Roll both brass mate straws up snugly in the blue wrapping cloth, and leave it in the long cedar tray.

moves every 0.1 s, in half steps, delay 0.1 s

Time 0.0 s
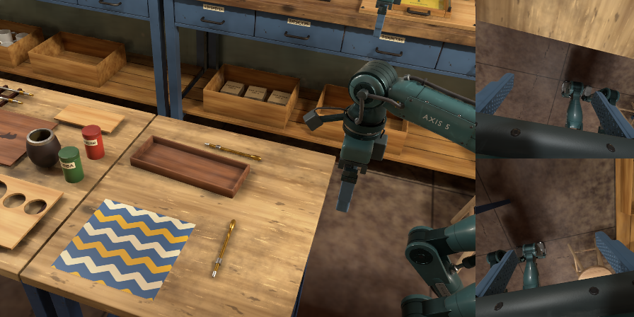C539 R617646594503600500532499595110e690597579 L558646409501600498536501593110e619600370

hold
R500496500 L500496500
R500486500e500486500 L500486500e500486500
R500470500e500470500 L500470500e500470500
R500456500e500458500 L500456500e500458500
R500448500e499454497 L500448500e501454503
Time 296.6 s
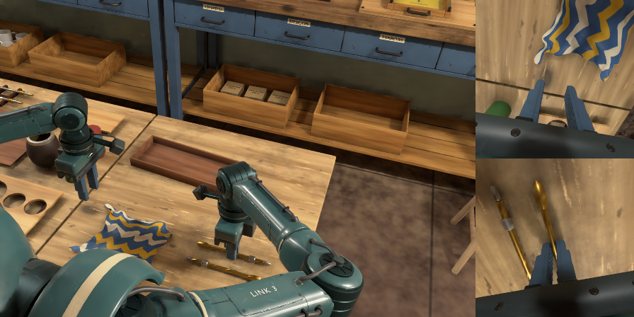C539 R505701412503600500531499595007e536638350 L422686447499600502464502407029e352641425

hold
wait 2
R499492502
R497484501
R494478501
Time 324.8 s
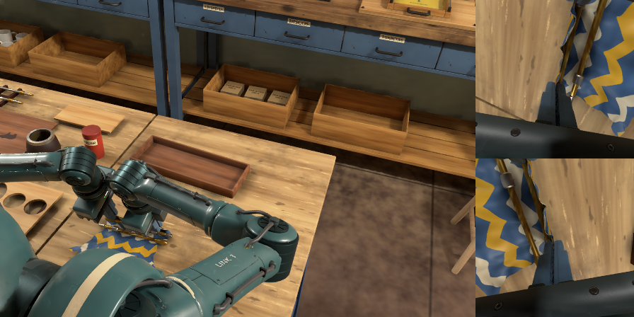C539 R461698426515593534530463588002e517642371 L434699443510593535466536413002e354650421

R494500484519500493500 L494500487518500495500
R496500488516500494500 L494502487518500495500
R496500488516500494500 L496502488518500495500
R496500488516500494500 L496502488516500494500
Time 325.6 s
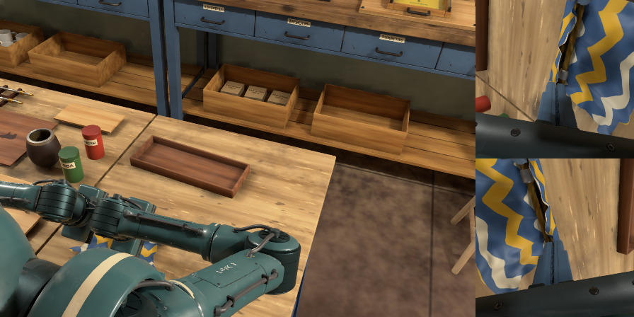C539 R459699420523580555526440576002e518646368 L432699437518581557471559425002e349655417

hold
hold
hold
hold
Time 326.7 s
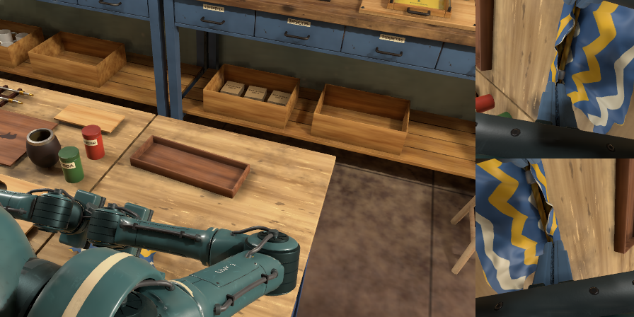C539 R458700419523577560524436573002e518646367 L431699436520577561471564429002e348656416

R496504491508500498500 L495502492509500496500
R500504493507500497500 L495504492507500497500
R499504494507500497500 L495506492506500499500
R497502493507500497500 L497504493506500499500
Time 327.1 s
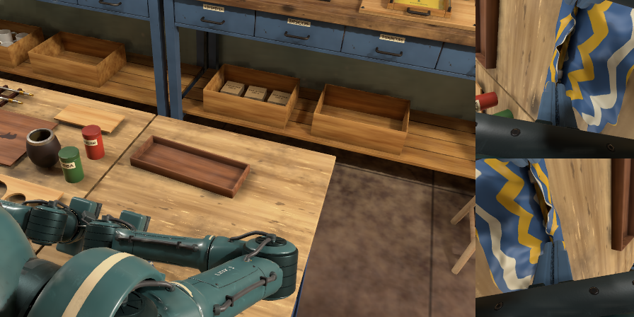C539 R458701418525572564523431569002e518648367 L431699434522572566473569433002e347657415

R495502492 L497504493506500499500
R497504493503500499500 L497504493
L498504496
hold
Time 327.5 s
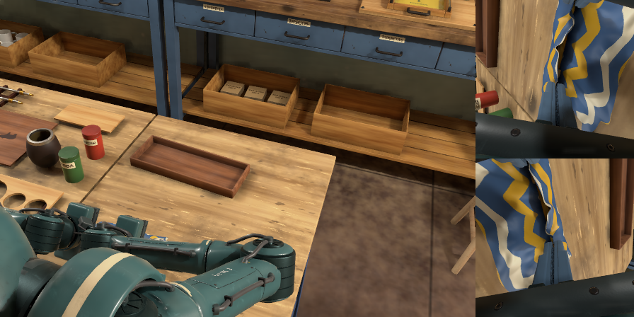C539 R457702416526570567522429566002e517649366 L430700433522570568473571435002e347658414

hold
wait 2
L500500500501500498500
hold
hold
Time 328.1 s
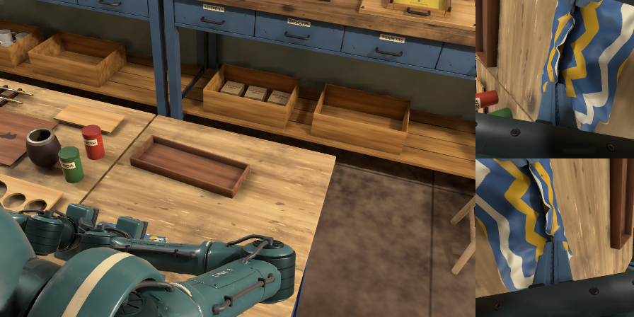C539 R457702416526570567522428566002e517649366 L430701433523570568474572435002e346658414

hold
hold
R498500499
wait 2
R500502500499500497500 L502500501
hold
R501502503 L502502501
R501502503 L502502501
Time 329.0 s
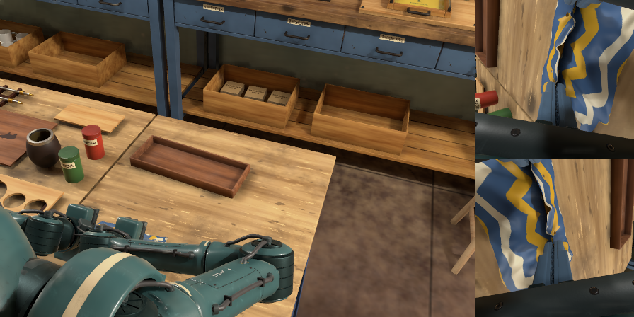C539 R457703416527570567521428566002e516650367 L430701433523570568474572435002e346658414

R501502503 L502504501
hold
R500502500
hold
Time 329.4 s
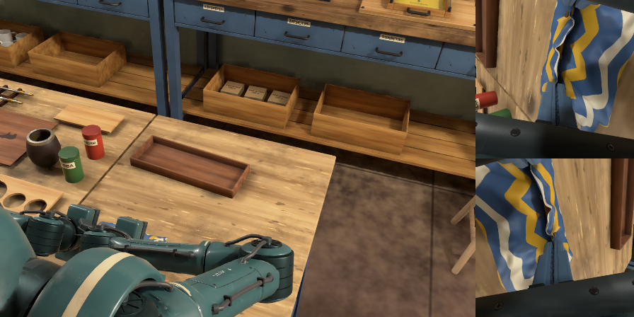C539 R457703417527570567521428566002e516650367 L430701433523570568474572435002e347659414

hold
R500500500500500500514 L500500500500498500515
R500500500500500500507 L500500500500498500507
R500500500
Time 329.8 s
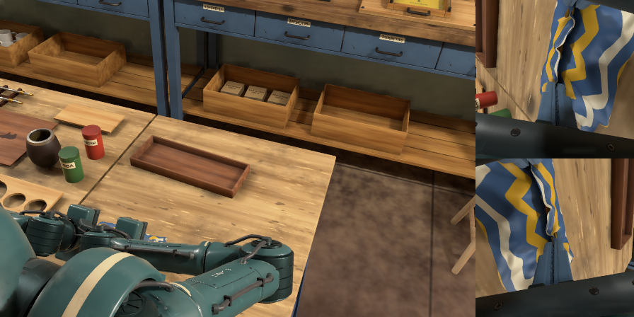C539 R457703417527570567521428566003e516650367 L430701433522570568474572435004e347659414

L498506499
L498508499497500501495
hold
hold
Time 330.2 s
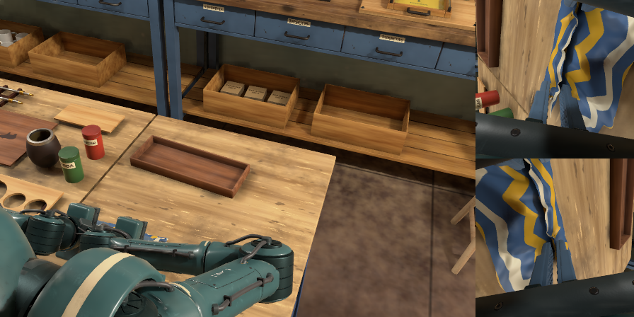C539 R457703417527569567521428566007e516650367 L431700433522569569475572436014e347659414

hold
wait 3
L500504500500500500503
L500504500500500500503
L498506499499500502496
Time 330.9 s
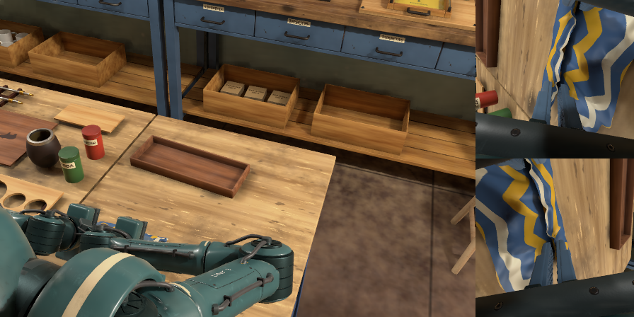C539 R457703417527569567521428566007e516650367 L431700433523569569475572435012e347659414

hold
hold
hold
hold
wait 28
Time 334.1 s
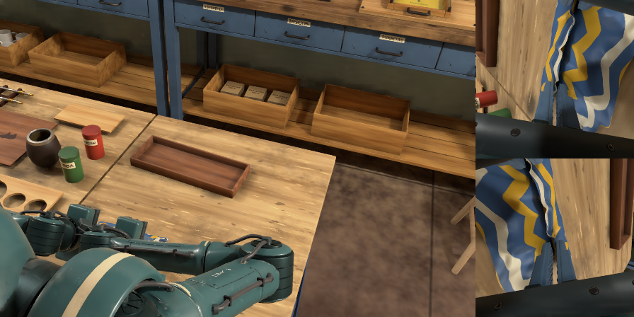C539 R457703417527569567521428566007e516650367 L430701433522570568475572435006e347659414

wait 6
R499498494 L499496497
R496492491 L497490493498500499503e498492506
R498486492493500503500 L495484492494500501500
R499482494488500504503 L495482492491500504504
R502488497485502505500 L499488497487500506500
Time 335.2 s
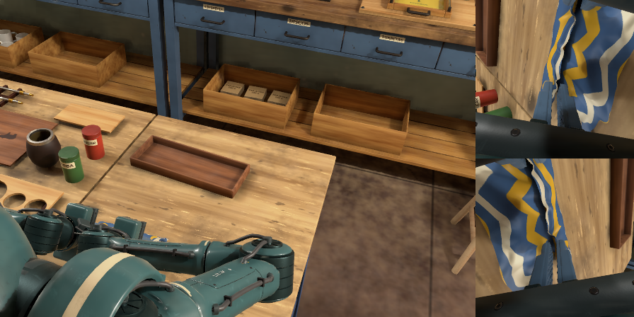C539 R457701415526571566522429567008e517649367 L430699432522571567474571434009e347658415

R503492499485500505504 L502492501484500506503
R503494502481500507500 L505494503480502506500
R504494505479500508504 L505494503477502507503
R506496506476500508500 L503494507476500508500
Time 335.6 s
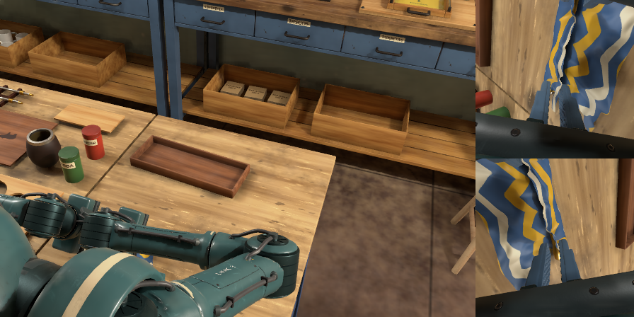C539 R457698415523579557524439575014e518647367 L430697431519579558471561426014e348655416

R506498506475500510503 L503496507475500510504
R506498506472500511500 L505496508472500511500
R506496506472500511504 L504496509472500511504
R505496508470500510500e497482512 L502496508470500510500
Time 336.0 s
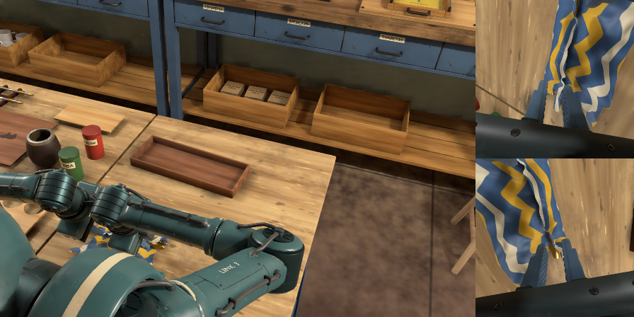C539 R458696416518590541528456585021e519644368 L431697433513590542468544417021e350653419

R504498509470500510504e493482515 L502498508470500510504
R504498509472500511500 L504498509473500509500
R503500507473500509503 L505498508473500509503
R505498508476500508500 L504498505476500508500
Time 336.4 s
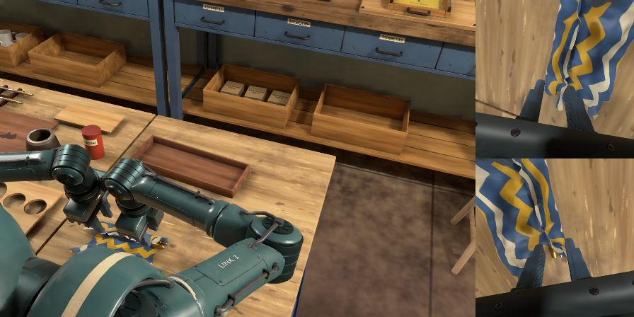C539 R459694418511597521531477592029e518641370 L431696435507597523465524409029e354650421

R505498508477500509500 L505498508477500507500
R506500506481500507500 L503500507481500507500
R504500505483500504500 L503500507484500506500
R501500503491500504500 L502500504491500504500
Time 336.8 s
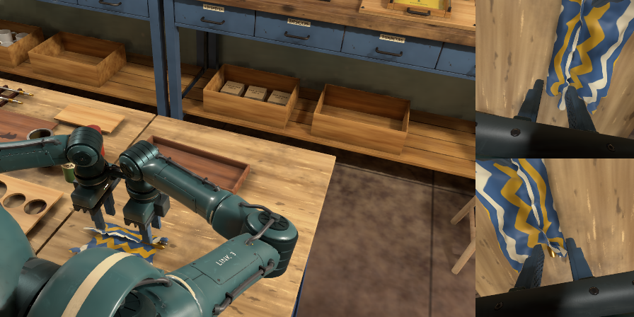C539 R460693420505600505532494595032e516640372 L432696436501600506464506407032e359649422

R499500502496500502505 L501500503496500502505
hold
hold
R502500501501500498497 L500502500500500500497
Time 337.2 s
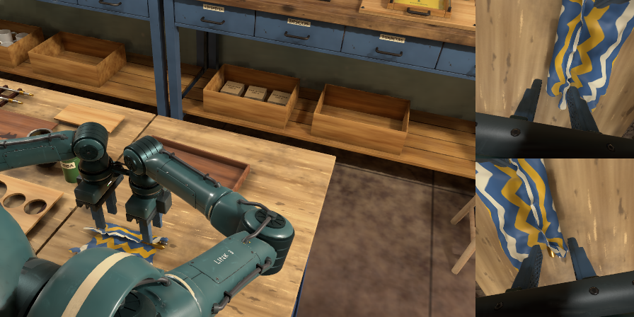C539 R460693420503600500531499595037e515640373 L432696436499600502464501407037e360648422

hold
hold
hold
R498502499
R499506497 L499504497
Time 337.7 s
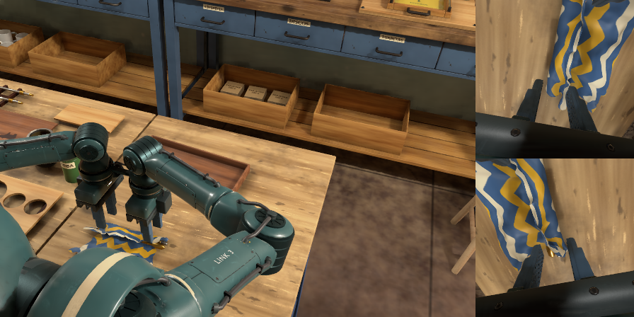C539 R461693420504600501531498595034e515640373 L432696436499600502464501407034e360649422

R499508497 L499510497
R500510500 L500512500
R500512500 L499512502
R498514499499502502500 L500512500
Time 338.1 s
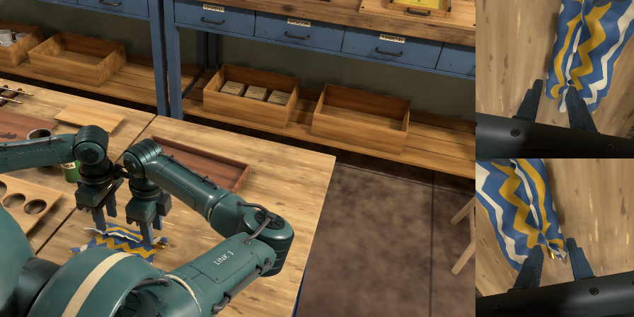C539 R460695420504600501531498595034e515641373 L432698436499600502464501407034e360649422

R498512499499502502504 L500512500500500500504
R500512500 L501512498
R500512500 L501512498
R498512499502500501497 L500512500500500500497
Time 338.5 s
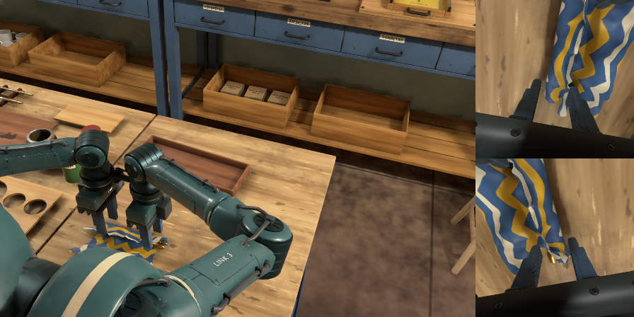C539 R460697420503600500532499595038e514642373 L432701436499600502464501407038e360650421

R498510499 L499512502
R500510500 L500512500
R500510500 L500510500
R500508500 L500506500
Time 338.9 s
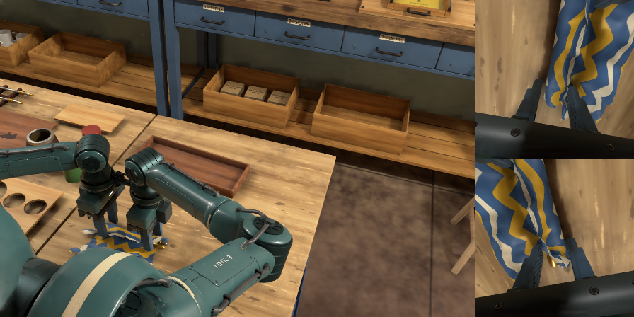C539 R460700420503600501532498595035e514643372 L432703436499600502464501407035e360651421

hold
hold
R500500500500500500504
hold
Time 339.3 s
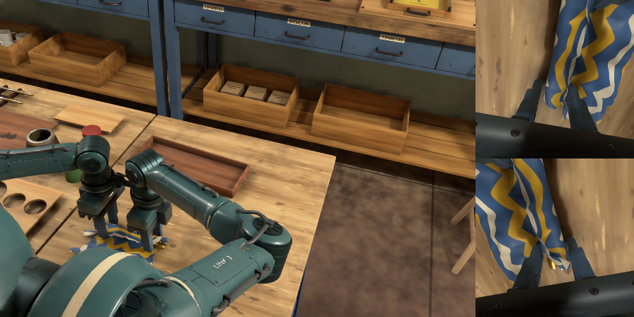C539 R460700420503600501532498595036e514644372 L432704436499600502464501407035e360651421

R500500500500500500497
hold
hold
R499500497500500500497 L500502500500500500503
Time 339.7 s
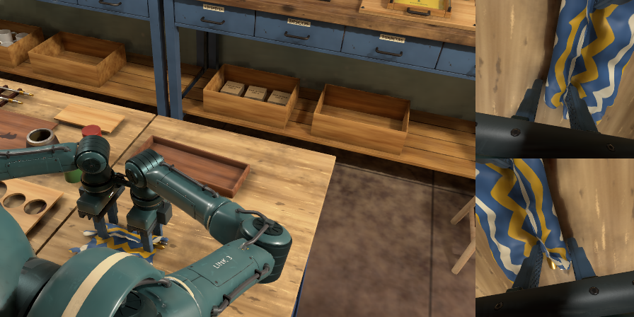C539 R460700420503600501532498595036e514644372 L432704436499600502464501407035e360651421

L499502497500500500497
R499502497500500500497 L499500497500500500497
L499498497500500500497
hold
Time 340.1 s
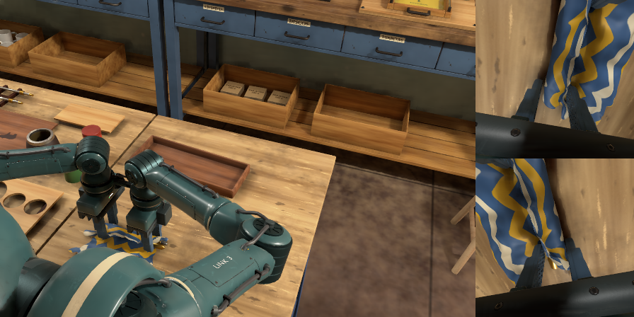C539 R460701419503600501532498595030e514644372 L432704436499600502464501407035e360652420

L500500500500500500497
hold
hold
hold
R500500500500500500497 L500500500500500500497
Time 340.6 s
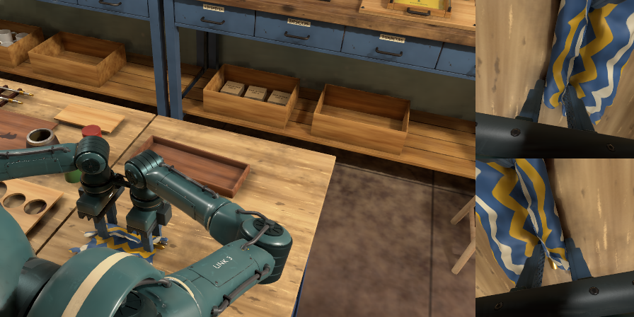C539 R460701419503600501532498595030e514644372 L432704436499600502464501407029e360652420

R499500497 L498500499
R499500497500500500497 L499500497500500500497
R499500497
R499500497500500500497
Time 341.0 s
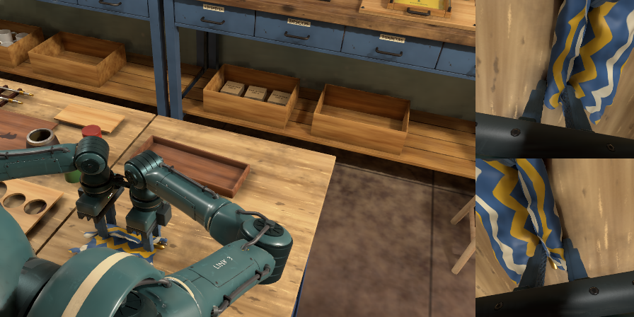C539 R460701419503600501532498595025e514644372 L432704435499600502464501407025e360652420

L498500499
R500500500
hold
R500500500498500499497 L500500500500498500497
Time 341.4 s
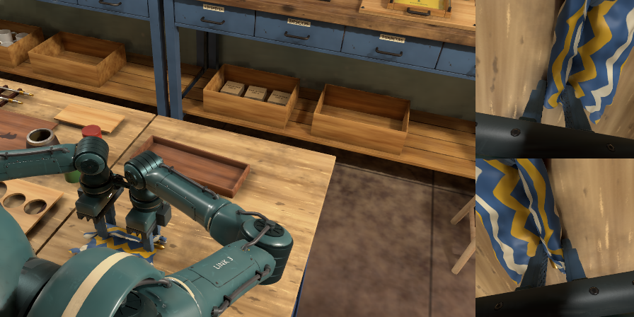C539 R460701419503600501532498595022e515644372 L432704435499600502464501407025e360652420

hold
R500500500500500500497 L502500501500500500497
hold
R500500500500500500497 L500500500500500500497
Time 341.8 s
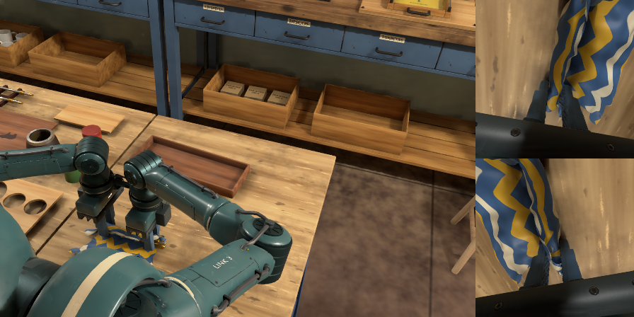C539 R460700419503600500532499595016e514644372 L432704435499600502464501407019e360652420

hold
R499500502500500500497 L500500500500500500497
hold
L500500500500500500497
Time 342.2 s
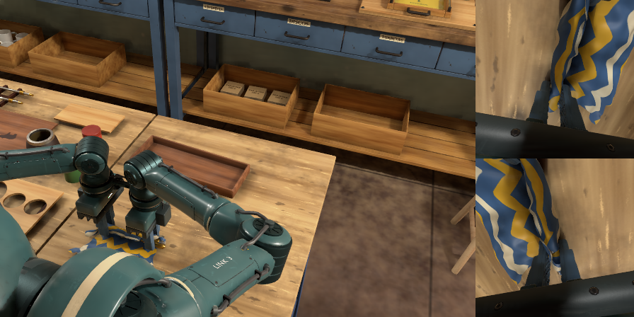C539 R460701419503600500532499595014e514644372 L432704435499600502464501407015e360652420

hold
hold
hold
hold
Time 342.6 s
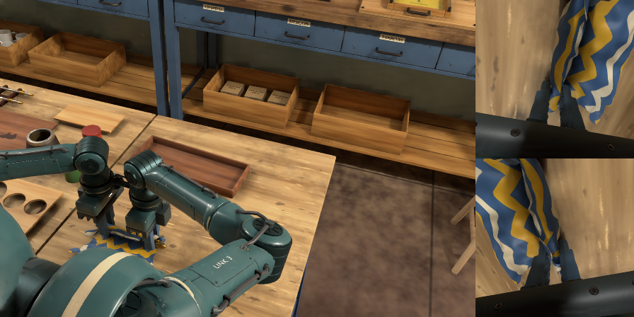C539 R460700419503600500532499595014e514644372 L432704435499600502464501407015e360652420

hold
hold
hold
hold
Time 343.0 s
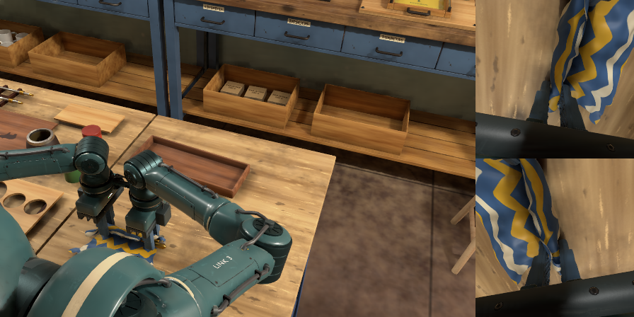C539 R460700419503600500532499595014e514644372 L432704435499600502464501407015e360652420

hold
hold
hold
hold
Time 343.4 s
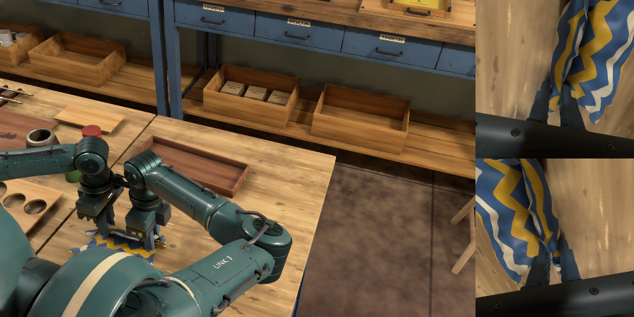C539 R460700419503600500532499595014e514644372 L432704435499600502464501407015e360652420

hold
hold
hold
hold
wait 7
